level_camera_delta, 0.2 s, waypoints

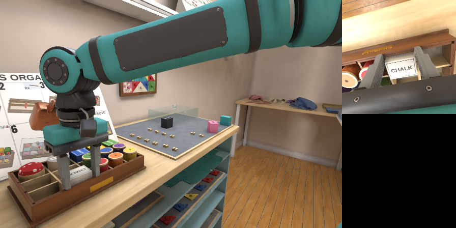R -187 230 356, 0 100 0, -62 0 -79, 53. Camera 1136, 1 22 97, 100 -4 0

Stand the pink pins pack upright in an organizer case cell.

R502493498500500500511
